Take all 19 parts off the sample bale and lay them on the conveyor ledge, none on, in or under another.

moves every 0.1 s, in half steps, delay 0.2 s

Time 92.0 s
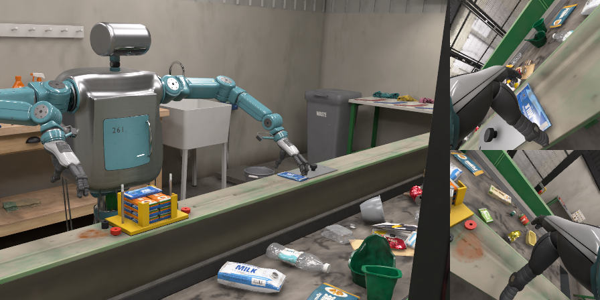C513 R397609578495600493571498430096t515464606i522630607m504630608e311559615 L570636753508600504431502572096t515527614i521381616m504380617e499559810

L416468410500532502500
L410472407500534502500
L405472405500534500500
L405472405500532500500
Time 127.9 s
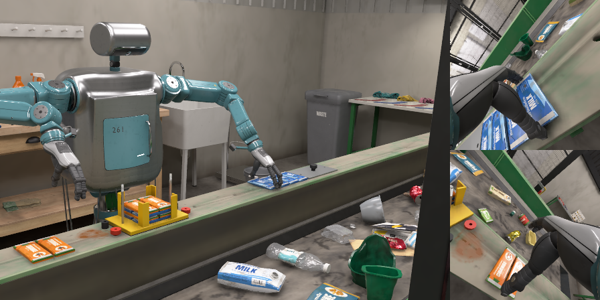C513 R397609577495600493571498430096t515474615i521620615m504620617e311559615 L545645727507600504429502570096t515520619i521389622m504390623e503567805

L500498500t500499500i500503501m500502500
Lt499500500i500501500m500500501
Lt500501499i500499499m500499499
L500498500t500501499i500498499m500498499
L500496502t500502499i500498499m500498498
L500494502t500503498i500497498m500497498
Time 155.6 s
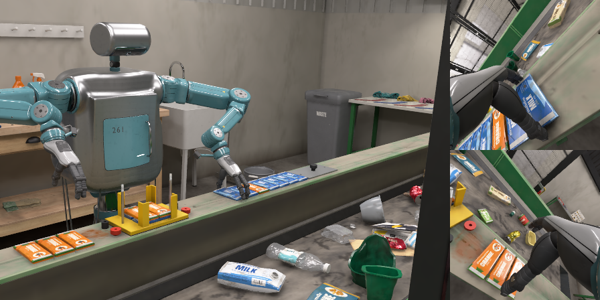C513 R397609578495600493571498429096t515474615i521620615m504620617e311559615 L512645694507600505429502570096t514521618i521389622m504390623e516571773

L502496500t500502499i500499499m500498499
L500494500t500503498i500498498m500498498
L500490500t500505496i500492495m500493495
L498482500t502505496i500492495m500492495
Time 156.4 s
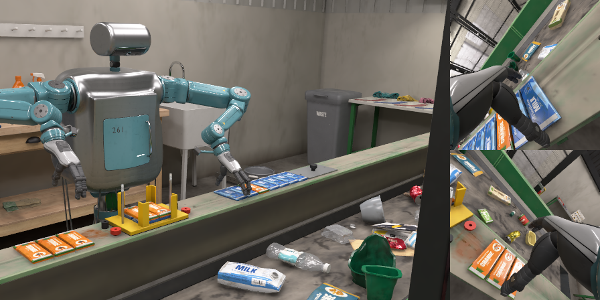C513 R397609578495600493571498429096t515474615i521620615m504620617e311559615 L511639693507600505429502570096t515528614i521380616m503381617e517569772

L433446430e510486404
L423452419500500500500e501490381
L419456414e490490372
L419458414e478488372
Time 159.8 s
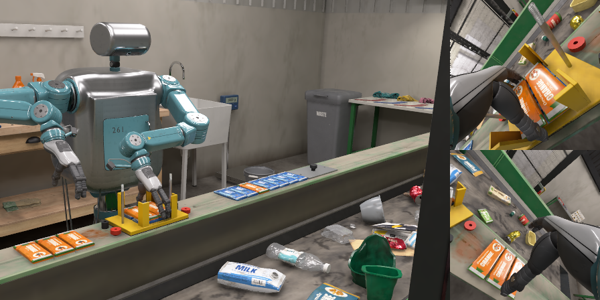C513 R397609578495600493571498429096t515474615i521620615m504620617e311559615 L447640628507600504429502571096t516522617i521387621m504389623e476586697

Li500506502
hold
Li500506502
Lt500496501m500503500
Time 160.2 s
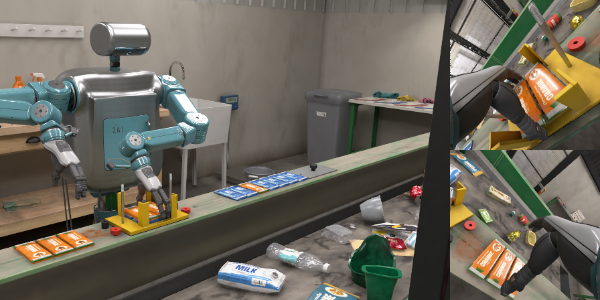C513 R397609578495600493571498429096t515474615i521620615m504620617e311559615 L447640628507600504429502571096t515520619i521388621m504389623e476586697

L500496500
L500490500
L500478500
L500462500
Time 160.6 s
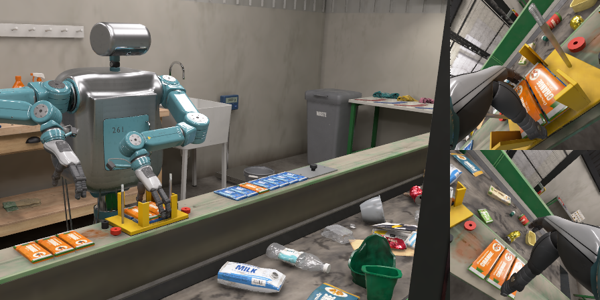C513 R397609577495600493571498429096t515474615i521620615m504620617e311559615 L447639628507600504429502571096t515519619i521388621m504389622e477585697

L500444500
L502426500
R507502507 L500416500e511444489
R519504522 L500412502e514416486
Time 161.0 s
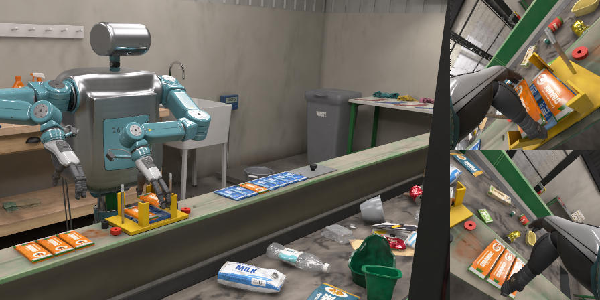C513 R397609577495600493571498429096t515474615i521620615m504620617e311559615 L447628628507600504429502571096t515519619i521388621m504389622e478581696

R535508538 L507412511e521400493
R549510552 L523416525e536406512
R562512563 L546436547e555420533
R569512570 L569470570t500498501i500507503m500503501e578454559
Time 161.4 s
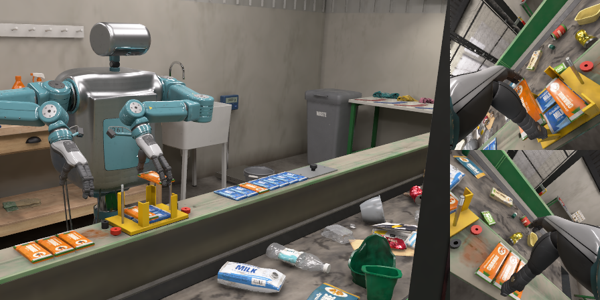C513 R404610585496600493571498429096t515474615i521620615m504620617e315561611 L449609630507600504429502571096t515519619i521388621m504389622e483562695

R574510573 L585500584e591486579
R576510577 L590516589e586504588
R579508581 L585534586
R583504584 L579560579
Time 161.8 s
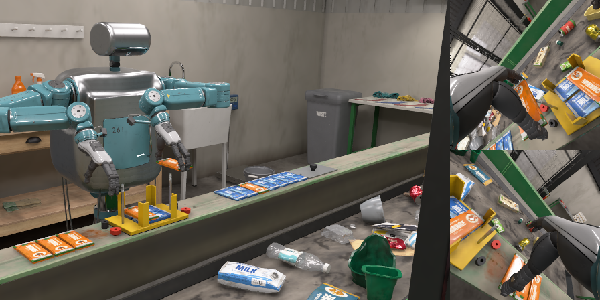C513 R419612600496600493571498429096t515474615i521620615m504620617e332569603 L466607646507600504430503571096t516520619i521389622m504390623e500556710

R585502584e635528485 L572578572
R583508582 L563588567i499505502
R567524568 L556588563
R542546543 L554586562
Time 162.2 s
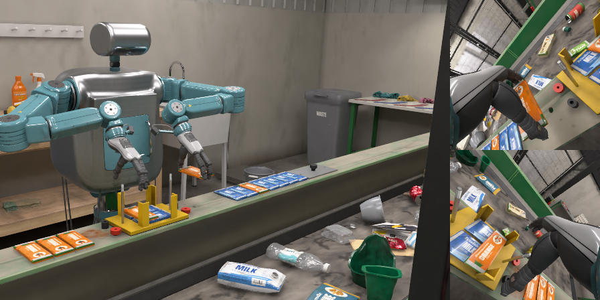C513 R437614617495600493571498429096t515474615i521620615m504620617e359576600 L481621662507600504429502571096t516520619i521389622m504390623e512565729

R519562520 L551578556
R507568505 L544566549
R500570500 L537552538
R498572496 L528542529
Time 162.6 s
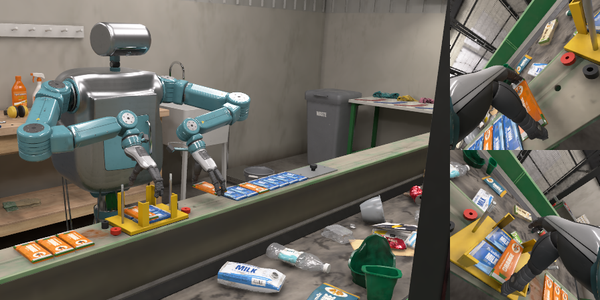C513 R443625623495600493571498429096t515474615i521620615m504620617e367583602 L492638673507600504429502571096t516520619i521389622m504390623e516573745

R498564496 L518530518
R498548496 L511518511
R498530498 L507508505
L502504502500498500500
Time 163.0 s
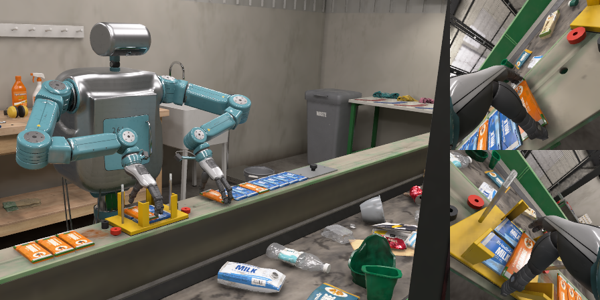C513 R442639622495600493571498429096t515474615i521620615m504620617e365588604 L496645678507600504429502571096t516520619i521389622m504390623e516575751

hold
hold
hold
R500498498t500505502i500496503m500495503 Lt499498500i500503501m500501500
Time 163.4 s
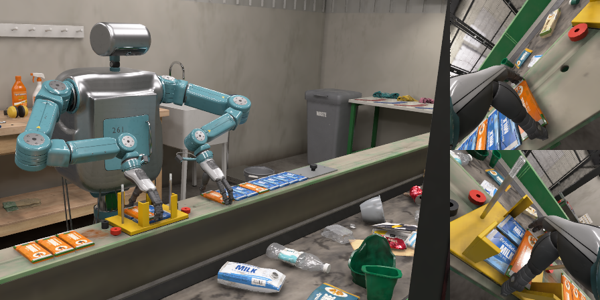C513 R442640622495600493571498429096t515474615i521620615m504620617e364589604 L497645678507600504429502570096t516520619i521389622m504390623e516576751

R498498498t500506503 Lt500501500i500501500m500501500
R498498498i500495504m500495504 Lt500501499i500499499m500499499
Ri500495503m500495503 Lt500502499i500498499m500498499
Ri500494503m500495503 Lt499502499i500497499m500497499
Ri500497501m500495503 Lt500503498i500497498m500497498
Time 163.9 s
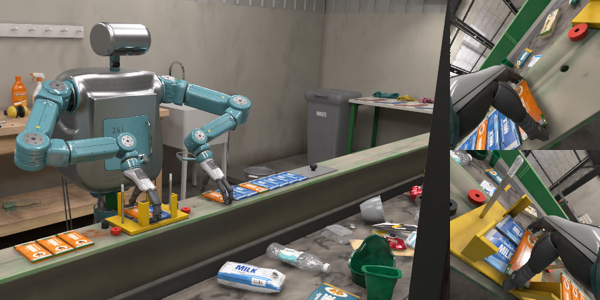C513 R442639622496600493571498429096t515479618i521614619m504614621e364588604 L497645678507600504429502570096t516522617i521387620m504388622e516576751

Rt500498499i500499500m500500499 Lt500506496i500493494m500493495
Rt500503501i500498501m500500499 Lt497503497i500494495m500493495
Rt500507502i500496501m500500499 Lt500501499
Ri500496502m500498501 Lt500499500i500499499
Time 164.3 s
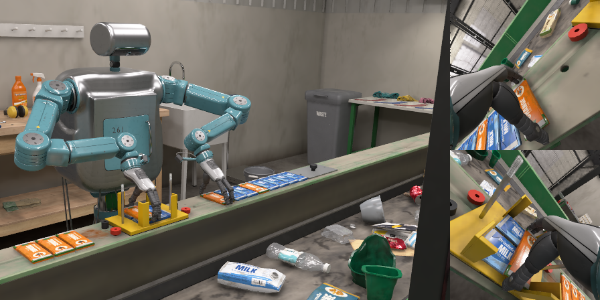C513 R442639622496600493571498429096t516478618i521613620m504612621e364588604 L497645678507600504429502570096t515527614i521381616m504382618e516576751

Ri500495502m500497501
Rt499503501m500496501
Rt499502501
R500498500 L500498500
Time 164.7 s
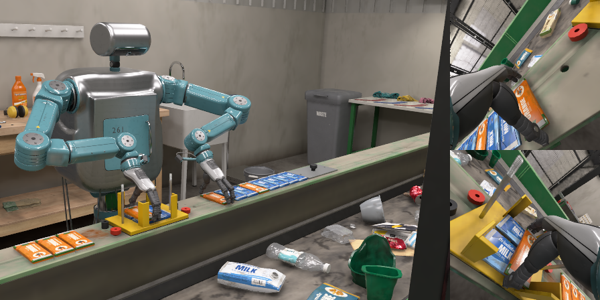C513 R442639622496600493571498429096t516482619i521613620m504613622e364588604 L497645678507600504429502570096t515526614i521380615m504380616e516576751

R502494502 L500488500
R502484502 L500476500
R502466502 L493464495e503478492
R502444502 L484454486500504500500e504472483
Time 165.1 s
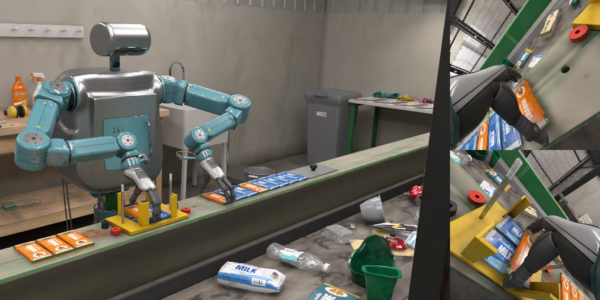C513 R442638622495600493571498429096t515481619i521612620m504612622e364588604 L497642678507600504429502570096t515526614i521380615m504380616e517575751

R502424500 L472438473500518500500e504466481
R502412500 L461424461500534500500e503458479
R500404498 L454412451500548500500e501446476
R491406491 L449408448500558500500e499440478
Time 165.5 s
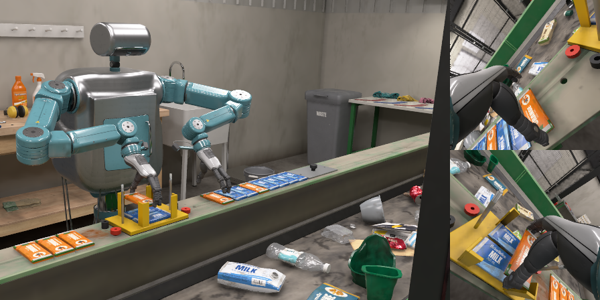C513 R443623622496600493571498429096t515481619i521612620m504612622e367581602 L491630673508600503438502579096t515526614i521380615m504380616e517567747

R470418470 L449406444500564500500
R443438449 L448414442500564500500
R420470425 L439434435500564500500
R410502413 L432458428500564500500
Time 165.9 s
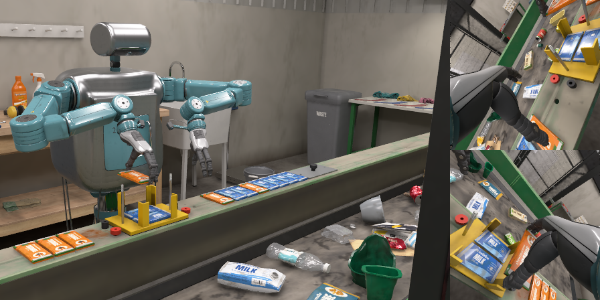C513 R434605615496600492571498430096t515481619i521612620m504612622e360572599 L479609660509600499484502599096t515526614i521380615m504380616e517555742

R415538414 L427480418498564502500
R428568428 L425494415498564502500e470496423
R456600455 L422500411498564500500
R477618477 L422504409498564500500
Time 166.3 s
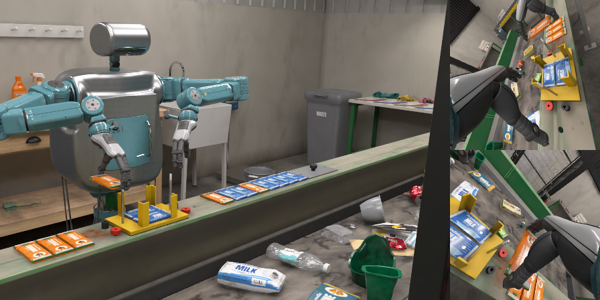C513 R419612600495600493571498430096t515481619i521612620m504612622e332569603 L465605645507600496525502597096t515526614i521380615m504380616e512552728

R486620488 L424514411498562502500
R489606491 L436524421498556502500
R491580495 L457546447498538500500
R493554495 L479564474498520498500
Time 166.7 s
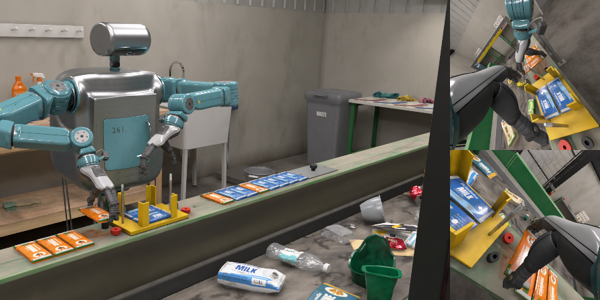C513 R415638596495600493571498429096t515481619i521612620m504612622e328575606 L448608625504600493567503575096t515526614i521380615m504380616e500558709

R498530496 L497572490
R500516498 L504574498498502500500e494538499
L506574499e496536502
R500502500 L504574499e494536501
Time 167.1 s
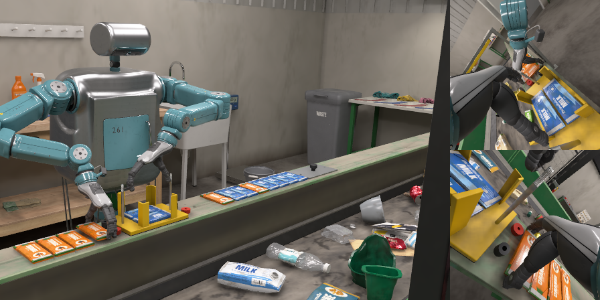C513 R414644595495600493571498429096t515481619i521612620m504612622e328578607 L447622623504600492571503571096t515526614i521380615m504380616e496567706

L504574498
L503568496
L502556498
Rt501503501i499496502 L502540500
